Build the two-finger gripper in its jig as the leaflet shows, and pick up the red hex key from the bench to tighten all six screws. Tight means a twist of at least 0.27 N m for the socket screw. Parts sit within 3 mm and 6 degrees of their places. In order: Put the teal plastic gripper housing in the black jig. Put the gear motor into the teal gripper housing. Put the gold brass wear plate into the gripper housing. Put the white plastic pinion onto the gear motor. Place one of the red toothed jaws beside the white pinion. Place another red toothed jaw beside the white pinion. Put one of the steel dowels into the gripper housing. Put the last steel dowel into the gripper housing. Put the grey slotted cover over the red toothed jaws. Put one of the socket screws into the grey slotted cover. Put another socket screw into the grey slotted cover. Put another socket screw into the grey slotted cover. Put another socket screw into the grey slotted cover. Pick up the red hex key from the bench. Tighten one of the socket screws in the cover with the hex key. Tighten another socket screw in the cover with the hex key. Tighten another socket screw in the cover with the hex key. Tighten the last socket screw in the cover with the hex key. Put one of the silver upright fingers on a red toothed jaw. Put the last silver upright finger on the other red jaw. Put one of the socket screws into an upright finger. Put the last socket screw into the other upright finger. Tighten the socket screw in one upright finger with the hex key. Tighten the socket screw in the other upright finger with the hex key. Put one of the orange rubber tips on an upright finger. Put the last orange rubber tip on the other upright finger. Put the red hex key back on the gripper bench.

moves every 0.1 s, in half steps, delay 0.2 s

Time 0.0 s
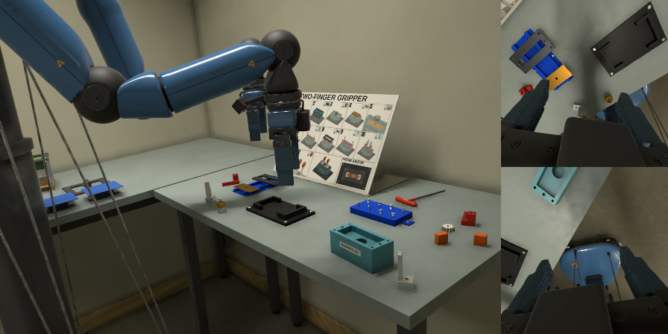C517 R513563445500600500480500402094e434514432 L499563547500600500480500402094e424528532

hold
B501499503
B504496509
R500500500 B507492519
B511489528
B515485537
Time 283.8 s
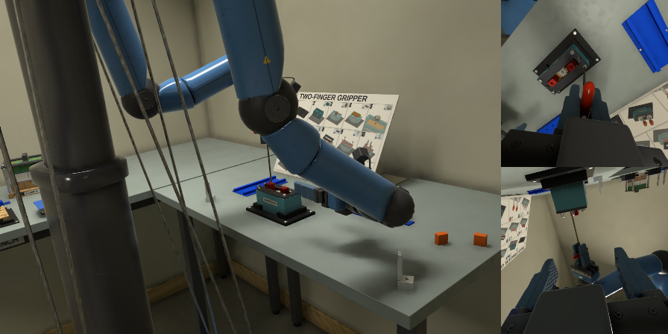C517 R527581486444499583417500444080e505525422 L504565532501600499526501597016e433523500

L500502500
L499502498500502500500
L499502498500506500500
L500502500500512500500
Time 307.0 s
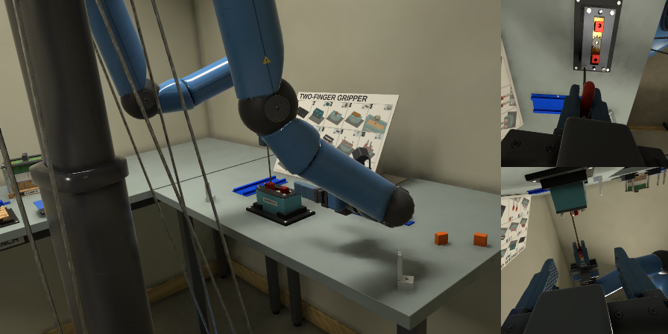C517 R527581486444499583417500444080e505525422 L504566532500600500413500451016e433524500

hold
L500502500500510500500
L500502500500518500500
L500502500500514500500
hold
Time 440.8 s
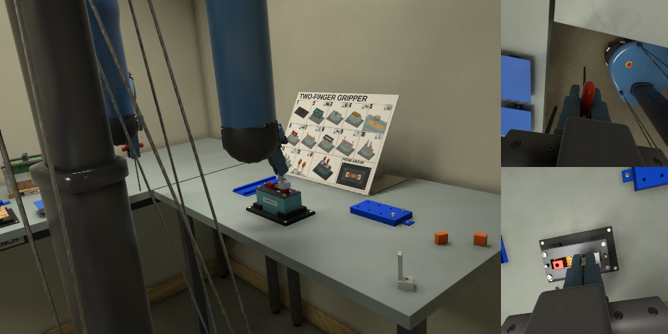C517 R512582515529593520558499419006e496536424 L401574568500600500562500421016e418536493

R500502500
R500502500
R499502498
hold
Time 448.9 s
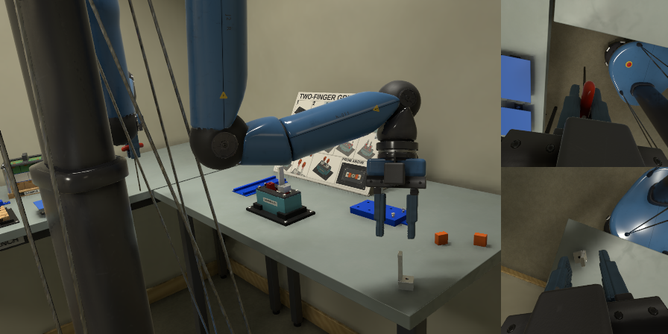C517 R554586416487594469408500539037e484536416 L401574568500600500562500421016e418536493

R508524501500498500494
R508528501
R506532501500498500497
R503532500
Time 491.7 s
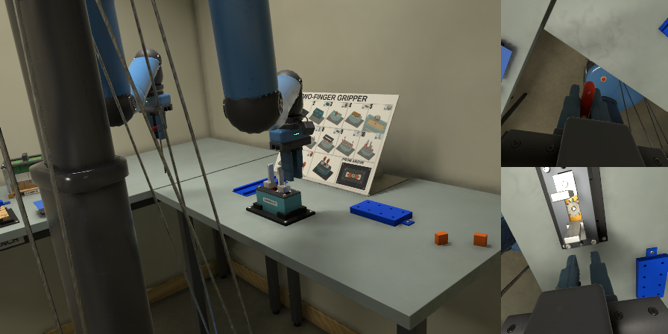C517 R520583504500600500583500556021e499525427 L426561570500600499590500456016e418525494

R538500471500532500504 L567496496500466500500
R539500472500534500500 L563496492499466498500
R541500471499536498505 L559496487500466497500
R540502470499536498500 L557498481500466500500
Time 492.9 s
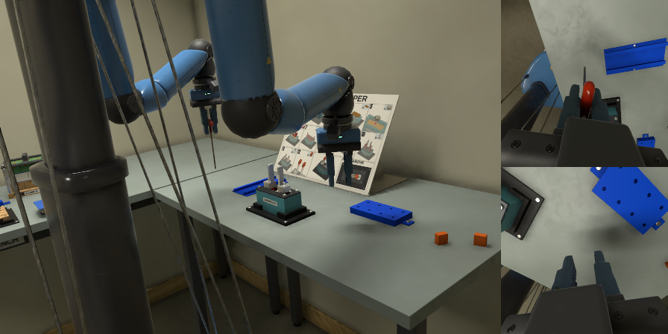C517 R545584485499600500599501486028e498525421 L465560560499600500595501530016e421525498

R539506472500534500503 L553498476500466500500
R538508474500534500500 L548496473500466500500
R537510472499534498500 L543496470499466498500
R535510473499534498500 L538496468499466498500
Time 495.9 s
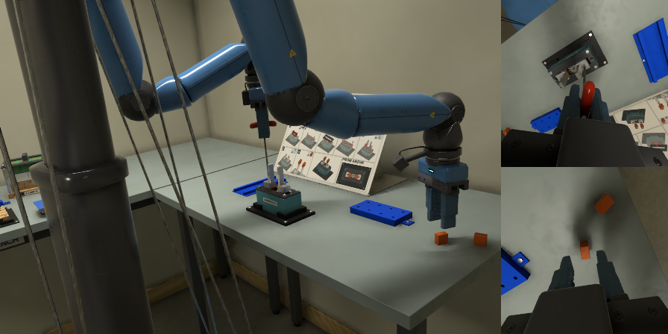C517 R590599454500600500524500403034e516523426 L503559525501600500508500600016e431524498

hold
L499500498500502500500
L499500498500502500500
hold
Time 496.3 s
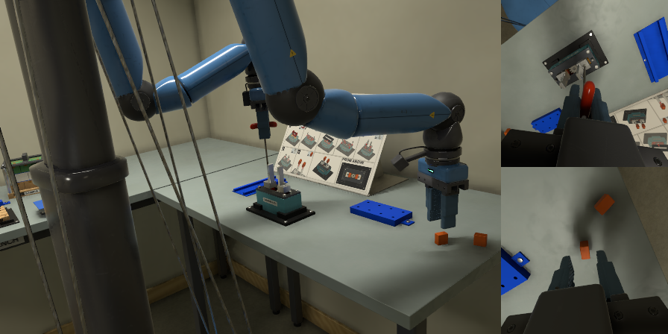C517 R590599454500600500524500403034e516523426 L503559524501600500509500600016e431524498

hold
L500500500
L500502500
hold
L499504498
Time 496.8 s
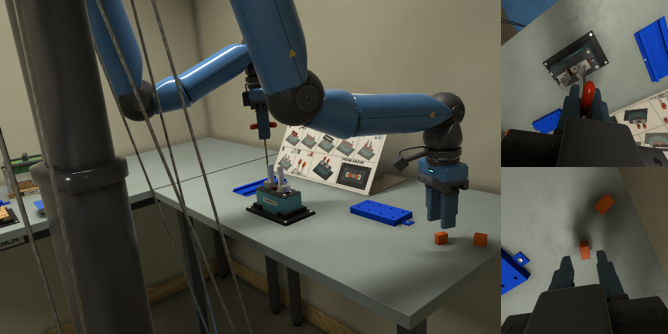C517 R590599454500600500524500403034e516523426 L503560524501600500509500600016e431524498

L499506498
L500504500500502500500
L500502500500510500500
L500502500500518500500
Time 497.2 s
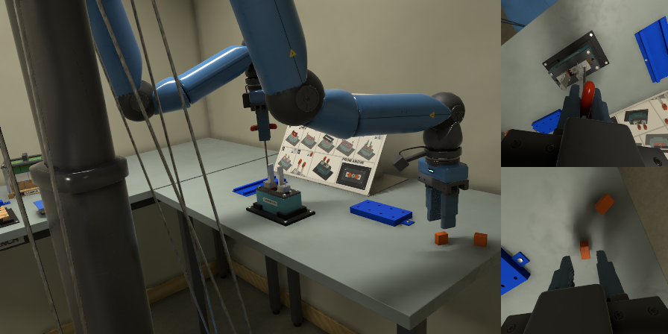C517 R590599454500600500524500403034e516523426 L503561524501600500510500600016e431524498

L500502500500522500500
L500502500500522500500
L500502500500514500500
hold
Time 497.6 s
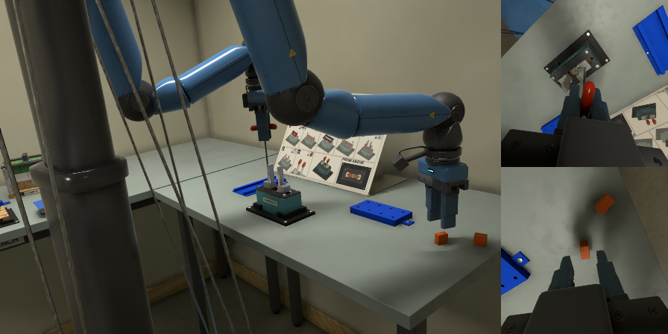C517 R589599454500600500524500403034e516523426 L503561524501600500525500597016e431524498

hold
L500502500500514500500
L500502500500530500500
L500502500500548500500
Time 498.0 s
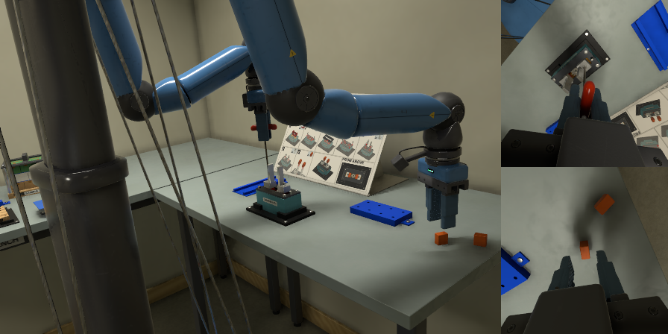C517 R589599454500600500524500403034e516523426 L503561524500600500531500595016e431524498

L500502500500566500500
L500502500500582500500
L500502500500592500500
L500502500500598500500
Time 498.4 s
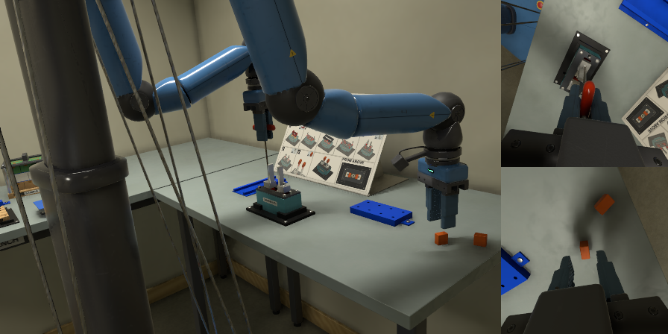C517 R590599454500600500524500403034e516523426 L503561524500600500565500576016e431524498

L500502500500600500500
L500502500500598500500
L500502500500598500500
L500502500500598500500
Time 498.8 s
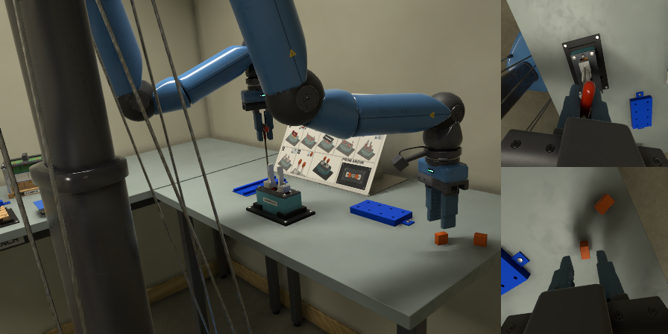C517 R589599454500600500524500403034e516523426 L503561524500600500599500512016e431524498

L500502500500598500500
L500502500500600500500
L500502500500600500500
L500502500500598500500
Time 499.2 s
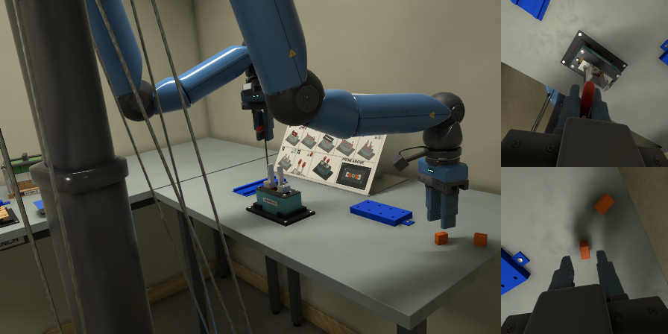C517 R589599454500600500524500403034e516523426 L503561524500600500581500441016e431524498

L500500500500598500500
L500500500500600500500
L500500500500600500500
L500502500500598500500
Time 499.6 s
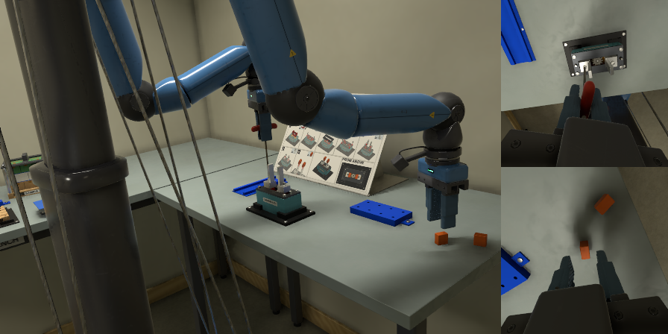C517 R590599454500600500524500403034e516523426 L503561525500600500509500400016e431524498

L500502500500596500500
L500502500500596500500
L500502500500598500500
L500500500500598500500
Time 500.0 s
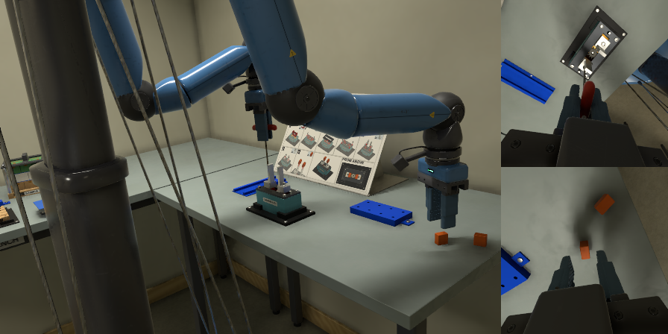C517 R589599454500600500524500403034e516523426 L503561525500600500446500416016e431524498

L499500498499598498500
L499500498499598498500
L498500501500596500500
L500500500500586500500
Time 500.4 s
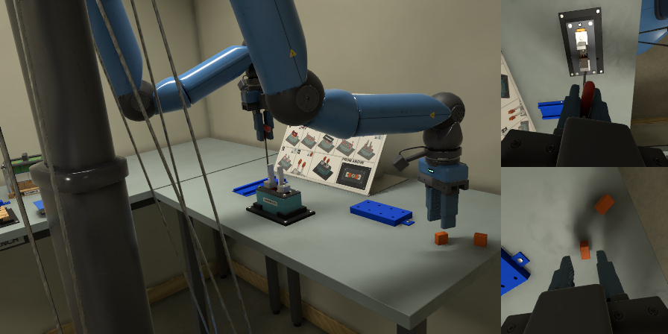C517 R590599454500600500524500403034e516523426 L503561525501600500403500476016e431524498

L500500500500572500500
L500500500500554500500
L497500500500538500500
L497498500500520500500
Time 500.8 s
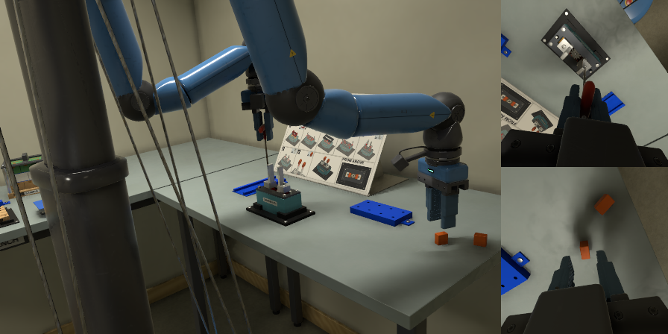C517 R590599454500600500524500403034e516523426 L503561525500600500407501536016e431524498

L500494500
L500492500
L500492500500498500500
L500494500500486500500
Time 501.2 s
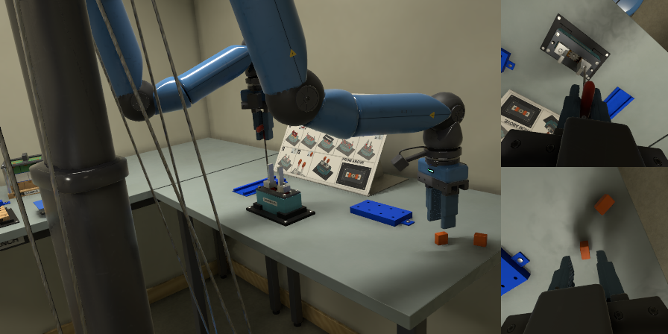C517 R590599454500600500524500403034e516523426 L503560525500600499412501547016e431524498

L500496500500470500500
L500498500500452500500
L500500500500436500500
L499500498500420500500
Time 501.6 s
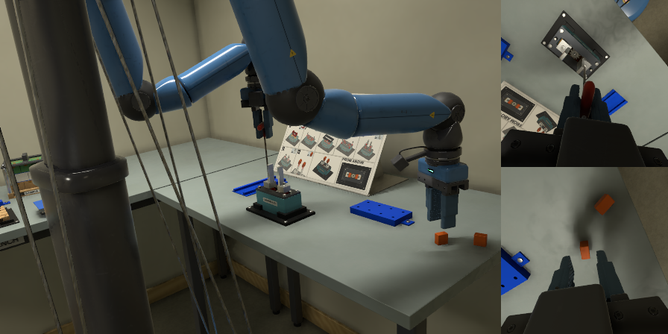C517 R590599454500600500524500403034e516523426 L503559525500600499404500527016e431524498

L499500498500408500500
L500500500500404500500
L500500500500404500500
L500498500500402500500
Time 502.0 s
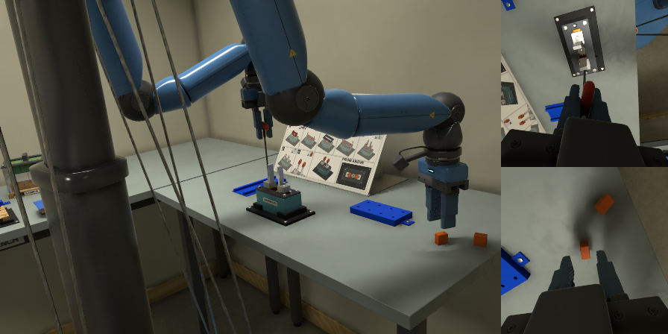C517 R590599454500600500524500403034e516523426 L503559525501600500405501469016e431524498

L500498500498402501500
L502500499498402501500
L502500499500402500500
L500498500500404500500
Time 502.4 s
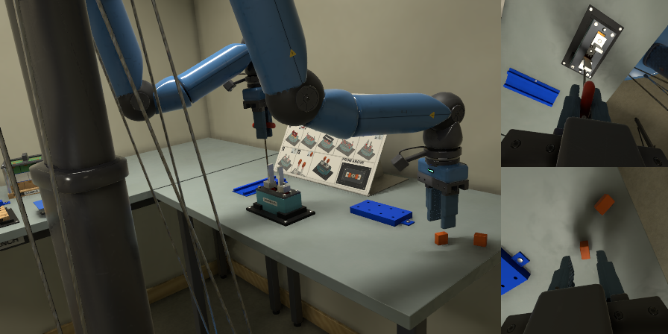C517 R590599454500600500524500403034e516523426 L503559525500600500451500413016e431524498

L498498501500402500500
L500500500500402500500
L500500500500402500500
L500500500500402500500
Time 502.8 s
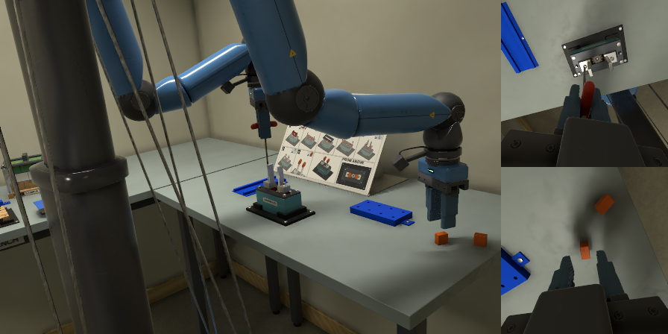C517 R590599454500600500524500403034e516523426 L503559525500600500524500403016e431524498

L500500500499402498500
L500500500499404498500
L499498498498404501500
L499498498498402501500
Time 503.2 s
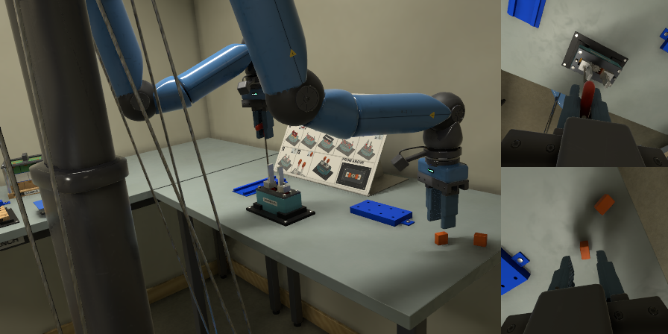C517 R590599454500600500524500403034e516523426 L503560525501600500584499446016e431524498

L500500500500402500500
L500500500500402500500
L500498500500402500500
L500498500500402500500
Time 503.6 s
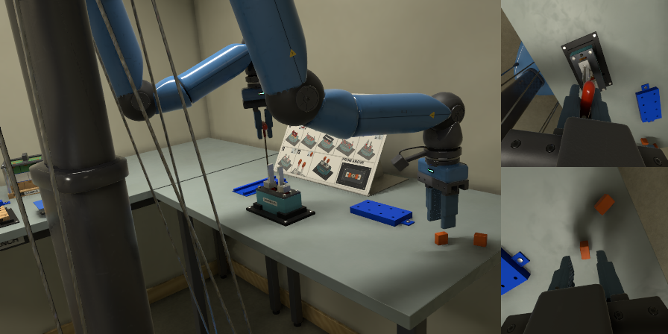C517 R590599454500600500524500403034e516523426 L503560524500600500596500527016e431524498

L500500500500402500500
L500500500500404500500
L500500500500404500500
L500498500500414500500
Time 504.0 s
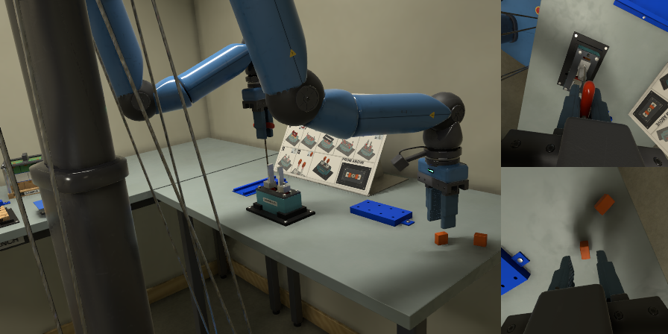C517 R590599454500600500524500403034e516523426 L503559524500600500560500580016e431524498

L500498500500428500500
L500500500500446500500
L499500498500462500500
L499500498500480500500
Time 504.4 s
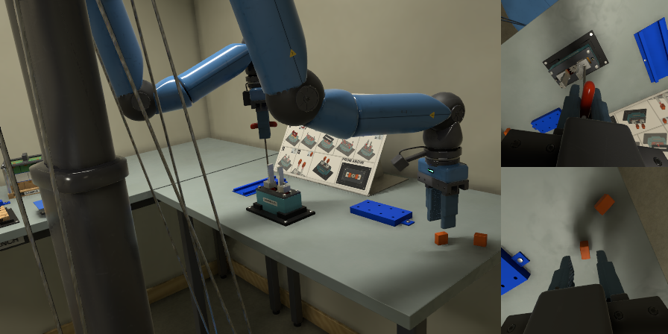C517 R590599454500600500524500403034e516523426 L503559524500600500503500600016e431524498

L500502500
hold
hold
hold
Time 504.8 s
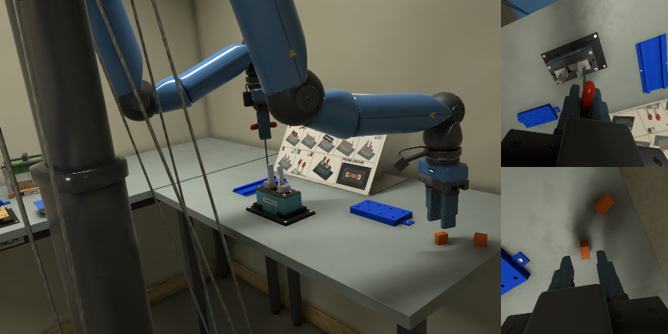C517 R590599454500600500524500403034e516523426 L503560524500600500490500600016e431524498

L497500500
hold
L499502498
L500504500
L500504500
L499504498
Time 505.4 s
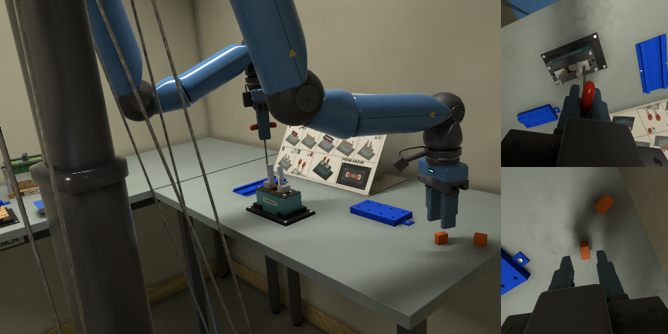C517 R590599454500600500524500403034e516523426 L503560524501600500490500600016e431524498

L499502498500510500500
L500502500500520500500
L500502500500516500500
hold
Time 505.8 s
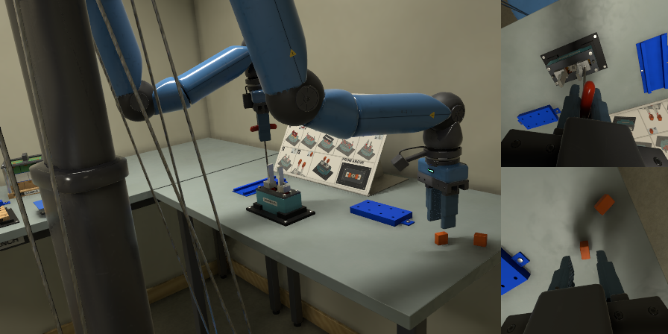C517 R590599454500600500524500403034e516523426 L503561524501600500495500600016e431524498

hold
L498502501498514501500
L500502500498532501500
L499502498500552500500
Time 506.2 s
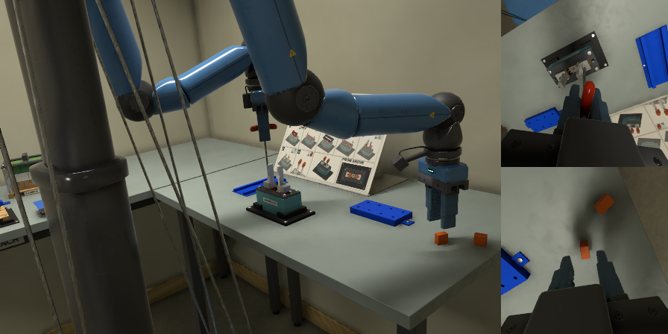C517 R589599454500600500524500403034e516523426 L503561524501600500500500600016e431524498

L499502498500568500500
L500502500500586500500
L500502500500598500500
L498502501500602500500
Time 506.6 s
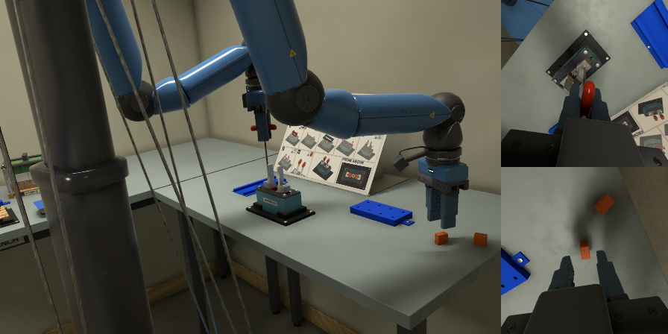C517 R590599454500600500524500403034e516523426 L503561524501600500537500593016e431524498

L498502501500604500500
L500502500500604500500
L500502500500604500500
L500502500500604500500
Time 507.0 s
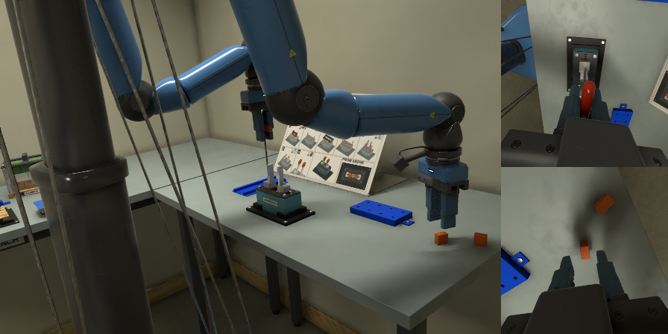C517 R590599454500600500524500403034e516523426 L503561524501600500591500541016e431524498

L500500500500604500500
L499500498500604500500
L499500498500604500500
L500500500500604500500
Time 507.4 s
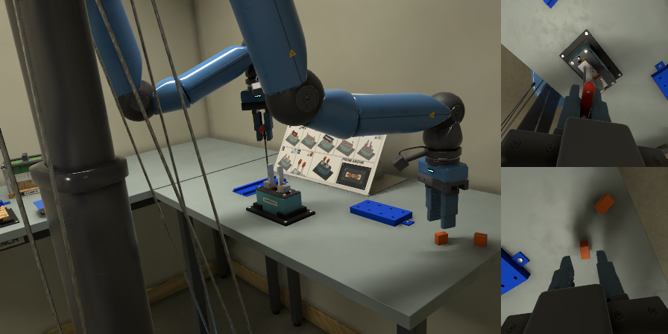C517 R589599454500600500524500403034e516523426 L503561525500600500593500464016e431524498

L500500500500602500500
L500500500500602500500
L500500500500604500500
L500500500500604500500
